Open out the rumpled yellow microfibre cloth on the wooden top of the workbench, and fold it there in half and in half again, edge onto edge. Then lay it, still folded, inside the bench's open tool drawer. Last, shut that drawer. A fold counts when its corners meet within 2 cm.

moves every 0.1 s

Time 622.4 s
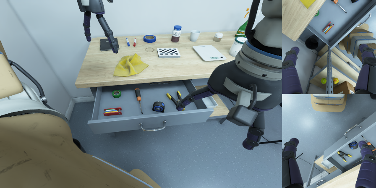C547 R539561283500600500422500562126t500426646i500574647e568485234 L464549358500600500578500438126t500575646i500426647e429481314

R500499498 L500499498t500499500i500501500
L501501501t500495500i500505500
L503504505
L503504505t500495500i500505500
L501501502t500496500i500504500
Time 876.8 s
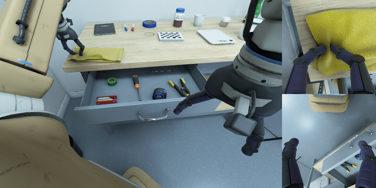C547 R537561280500600500422500562126t500426646i500574647e570490237 L416582399501596528600500499009t500511647i500486647e449505337

Lt500498499i500506499
Li500504499
Lt500488495i500516493
L500500498t500478489i500529484
Lt500472484i500538475
Li500537476
hold
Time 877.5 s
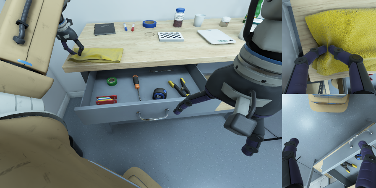C547 R537561280500600500422500562126t500426646i500574647e570490237 L416582399501596527600500499001t500506645i500489646e449505337

Lt500476485
hold
L501496498
L503488498
L507479498
L511473498501500501500
L515473498501500502500
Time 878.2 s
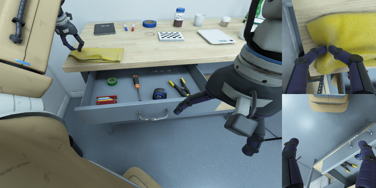C547 R537561280500600500422500562126t500426646i500574647e570490237 L419575398500596528600500500001t500506645i500489646e451501335

L520475498500500503500
L526478499499500504500
L529481498500500505500
L531483498500500506500
L532488498500500507500
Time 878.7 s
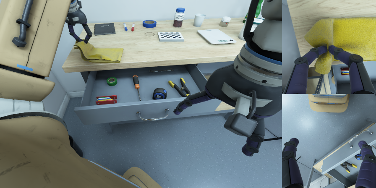C547 R537561280500600500422500562126t500426646i500574647e570490237 L432564398492596528600509500001t500506645i500489646e463497329

L533493498500500508500
L533498498500500509500
L532502498500500509500
L530506498500500509500
L528509498500500508500
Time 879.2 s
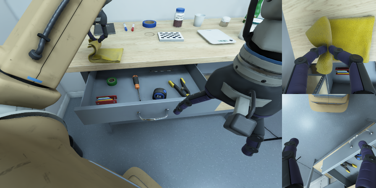C547 R537561280500600500422500562126t500426646i500574647e569490237 L449564398476593528597525500001t500506645i500489646e480502324

L525510498500500508500
L522510498500501507500
L519510499500500506500
L516509498500500505500
L509505498
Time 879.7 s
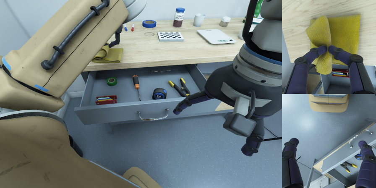C547 R536561280500600500422500562126t500426646i500574647e569490237 L460570398465589528593537499001t500506645i500489646e489509322

hold
hold
hold
L500498498500500501500
hold
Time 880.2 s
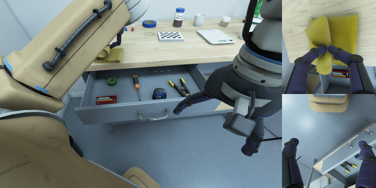C547 R536561280500600500422500562126t500426646i500574647e569490237 L461571398464589528593538499001t500506645i500489646e490509322

hold
hold
L500503499500500496500
L501507499500500492500
L502509498500500491500
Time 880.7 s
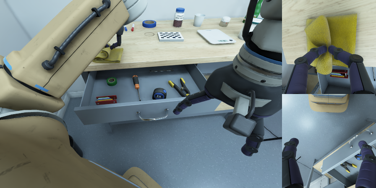C547 R536561280500600500422500562126t500426646i500574647e569490237 L461573398469591528595532499001t500506645i500489646e489509323

L503509498500500491500
L502507498500500492500
L501504498500500495500
L501501498501500497500
L500500498
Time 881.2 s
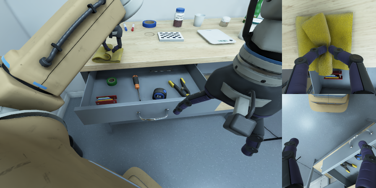C547 R536561280500600500422500562126t500426646i500574647e569490237 L463577398480594528598521500001t500506645i500489646e487508324

L500499498500500500500
hold
hold
L500493499500500503500
L500488499500500506500
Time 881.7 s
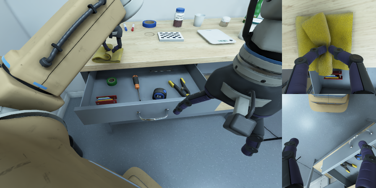C547 R536561280500600500422500562126t500426646i500574647e569490237 L462576398478594527597523500001t500506645i500489646e487508324

L500486499500500508500
L501486499500500508500
L503490498500500507500
L505496498501500505500
L505502498501500501500
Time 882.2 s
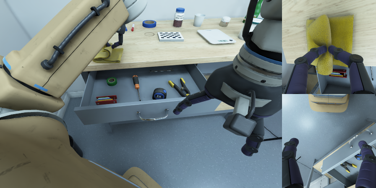C547 R536561280500600500422500562126t500426646i500574647e569490237 L463571399466590528594535500001t500506645i500489646e489509322

L504505498500500497500
L502507498500500494500
L501508498500500493500e494497503
L501506498500500494500
L501504498500500495500
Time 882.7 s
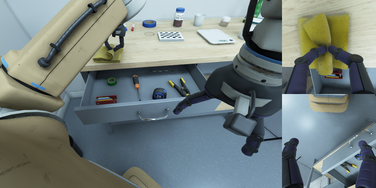C547 R536560280500600500422500562126t500426646i500574647e569490237 L465575398475593528596526500001t500506645i500489646e488508323

hold
L500500499
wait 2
L500498498t500477486i500536477
Lt500488492i500524486
Lt500510499i500499497
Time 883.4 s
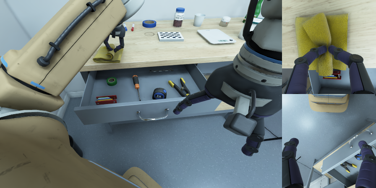C547 R536560280500600500422500562126t500426646i500574647e569490237 L465576399477593527597524500001t500506645i500489646e488508323

Lt500525501i500481500
Lt500527502i500476501
Lt500520501i500478502
Lt500507500i500490501
Lt500501500i500498500
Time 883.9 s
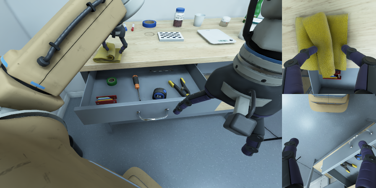C547 R536560280500600500422500562126t500426646i500574647e569490237 L465576399477593527597524500052t500535646i500466647e488508323

Lt500498500
hold
Lt500499500
hold
hold
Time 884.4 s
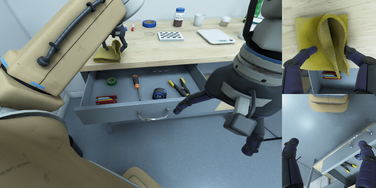C547 R536560280500600500422500562126t500426646i500574647e569490237 L465576399477593527597524500050t500534646i500467646e488508323

hold
hold
Le497496500
Le495490498
Le494489498
